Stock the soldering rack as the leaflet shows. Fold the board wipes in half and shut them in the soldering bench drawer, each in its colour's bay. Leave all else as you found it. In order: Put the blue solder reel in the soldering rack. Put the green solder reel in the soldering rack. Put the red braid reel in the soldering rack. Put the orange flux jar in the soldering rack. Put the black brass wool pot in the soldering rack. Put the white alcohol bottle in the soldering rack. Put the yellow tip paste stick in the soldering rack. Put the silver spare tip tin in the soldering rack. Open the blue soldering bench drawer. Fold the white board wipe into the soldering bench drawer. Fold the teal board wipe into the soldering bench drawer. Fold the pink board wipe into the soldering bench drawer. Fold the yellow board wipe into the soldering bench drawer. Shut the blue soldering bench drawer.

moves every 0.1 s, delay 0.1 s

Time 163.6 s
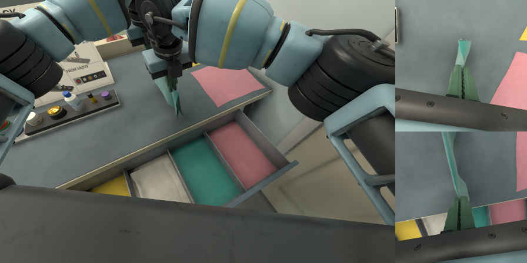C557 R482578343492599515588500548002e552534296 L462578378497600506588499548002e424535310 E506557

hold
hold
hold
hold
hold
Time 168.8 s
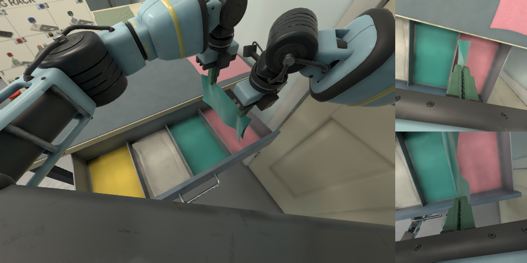C557 R534586321492599515588500548002e609542282 L515586357496600507587500548002e454540309 E506557

R500525499 L500525500
R500525500 L499525500
R500525500 L500525501
R500524500 L500524501e500509499
R500522500 L500522500
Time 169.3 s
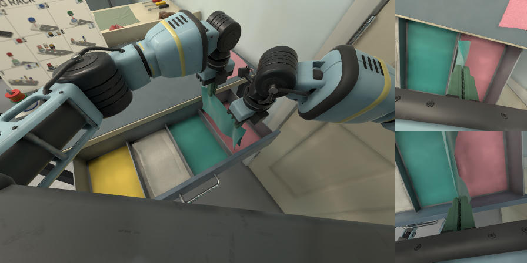C557 R534601321492599515588500548002e609549281 L515601357496600507588500548002e454547308 E506557

R500518500 L500518500
R500513499 L500513500
L500506500
R501502500 L500502500501501500500
R500500500
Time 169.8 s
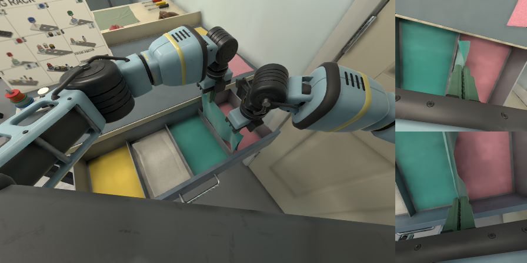C557 R534605321492598515588500548002e609552281 L515605357496600508588500548002e454549308 E506557

R500500500 L500500500500500500500
hold
hold
hold
hold
hold
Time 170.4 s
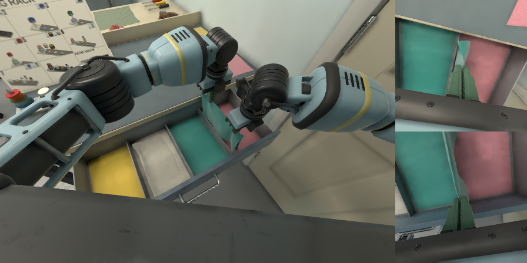C557 R534605321492599515588500548002e609552281 L515605357496600507588500548002e454549308 E506557

R495501497501500499500 L495502498
R491503495 L490504495501500499500
R487505493501500498500 L486505493501500498500
R486505492501501498500 L485505492501500497500
R486506492501501497500 L486505491501500497500
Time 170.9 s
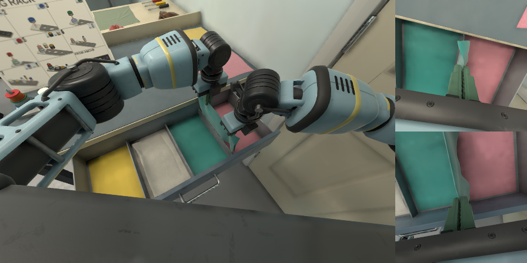C557 R529607318494598517588497547002e605553283 L510607354499600509588497548002e444552309 E506557

R486507492501500497500 L486506492501500498500
R486508492501500498500 L487508492501500498500
R487509493502501498500 L487509493501500498500
R488510493502501498500 L488510493501501498500e479504498
R488511493501500498500 L488511493501501497500
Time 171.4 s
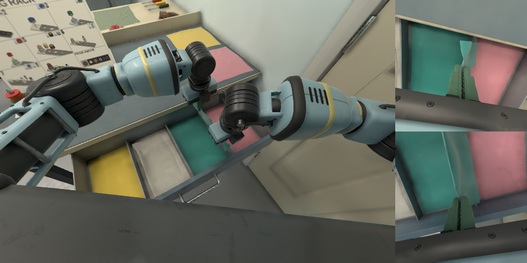C557 R522612314499598519588492546002e598556287 L502612350503599511588492547002e432555309 E506557

R488511493501500497500 L489511494502500497500
R489512494 L489513494501500497500
R490513494502501498500 L489513494501500498500
R490513495502501498500 L489513494501500498500
R490512495501500497500 L490512494501500498500
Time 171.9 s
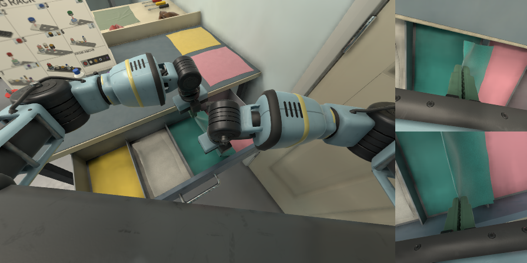C557 R516618311503598522588487545002e590560289 L496618347508599514587487547002e422560307 E506557

R491511495501500498500 L491513495501500498500
R492511495501500498500 L492512496501500498500
R492512495501500498500 L491512496501501498500
R491512495501501498500 L491512495502501498500
R491512495501501498500 L491512495502500498500
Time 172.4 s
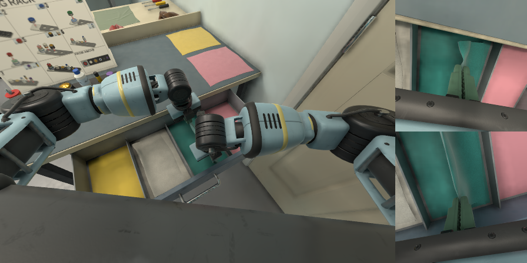C557 R511625308508597523588482544002e583563290 L491625344511598516587483546002e415564304 E506557

R491511495501500498500 L492512495501500498500
R492512496502500498500 L492511496501500498500
R492511496 L493510496501500498500
R493509496501500499500 L493509496501500498500e490501496
R494508496 L494508496
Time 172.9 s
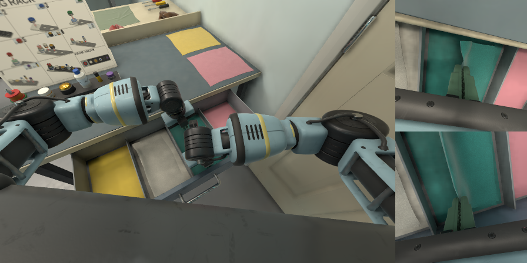C557 R506631306511596525587479544002e577567290 L487631342515597518587478545002e410567301 E506557

R494508496501501498500 L493508496501500499500
R494508496 L493508496500500498500
R493508496 L493508496500500498500
R494508497501500499500 L494508497501500499500
R493508496501500498500 L494508497501500499500
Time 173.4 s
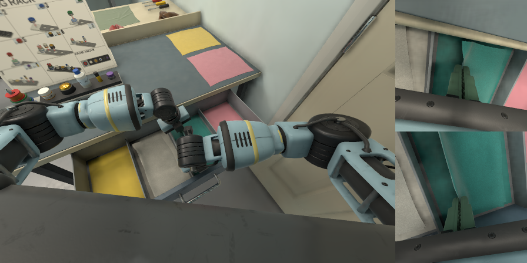C557 R503635304513596526587476543002e572569290 L484635340517597519586476545002e405568298 E506557

R493507496 L494507497
R495506497 L494507497501500499500
R497504498500500499500 L496504498
hold
R500500500
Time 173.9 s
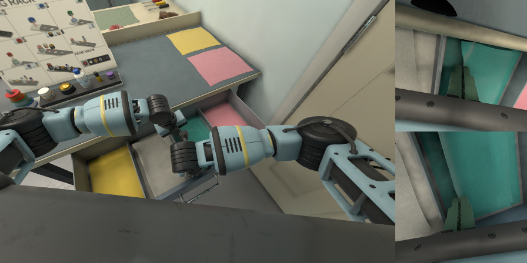C557 R501638303515595527587474543002e569571290 L481638339518596520586474545002e402570296 E506557

hold
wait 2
R500499500500500500518 L500500500500500500518
hold
hold
R500499500 L500499500
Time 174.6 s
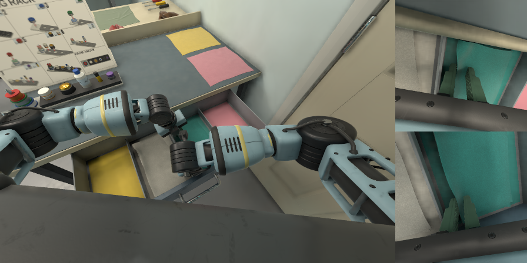C557 R501637303515595527587474543020e569571290 L481638339518596520586475545020e402570297 E506557

R499495499 L499494499
R498490499 L498490499
R497488499 L497488499
R496487499 L497487498
R497486498 L497486498
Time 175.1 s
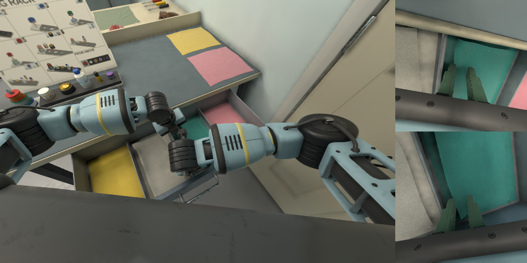C557 R500633302515595527587474543020e568568291 L481633338518596520586474545020e400568296 E506557

R497486498500500500503 L497486498500500500503
R498485499500500501500 L497485499499500501500
R498483499499500502508 L498483499498500502508e499488504
R499477500498499504500 L500477499498500503500
R499470499497499505509 L500470499497500505510
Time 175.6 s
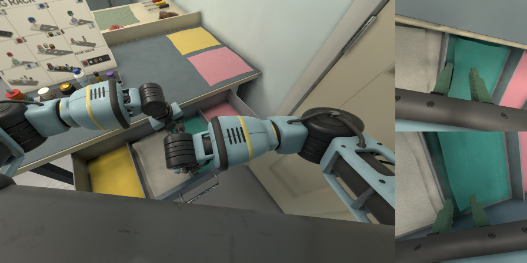C557 R499623302511596526587478544031e569564292 L479623337516597518586477545031e400562298 E506557

R500465500496499506500 L500464500496499507500
R500463500496499507507 L500463500496499507506
R500467500497499506500 L500466499497500506500
R500472500497499505503 L499472499497500505503e508481508
R499479500498499503500 L500479500497499504500
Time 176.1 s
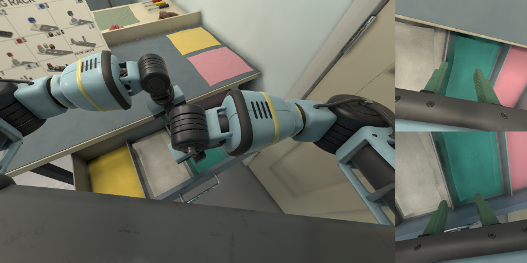C557 R498606301501598520588490546050e575557294 L479606337506599513588489547050e404553303 E506557

R500486500499499502500 L500487500498499503500
R500493499499500501500 L500494500
L500498500
hold
hold
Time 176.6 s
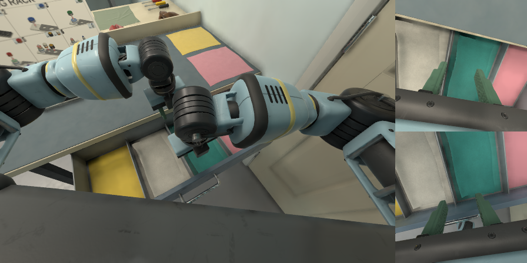C557 R499601301498598518588493547050e576555294 L479601337502599511588493548050e406550304 E506557

B501500500
B509500500
B522499500
B537498500
B549497500
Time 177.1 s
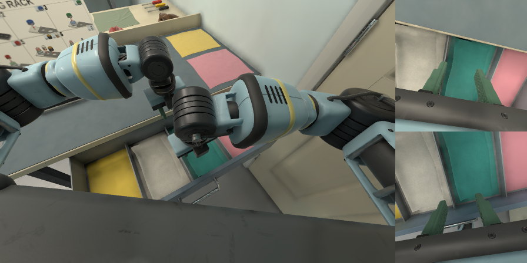C556 R499601302498598519588493547050e576555295 L479601337502599511588493548050e406550305 E506557

B556496500
B557496500
B552497500
B543498500
B530498500
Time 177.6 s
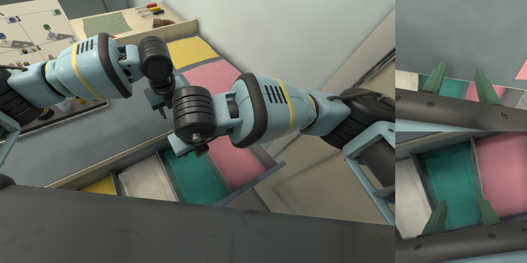C557 R499601301498598518588493547050e576555291 L479601337502599510588493548050e405550301 E506557

R499499498 B515499500
hold
hold
hold
hold
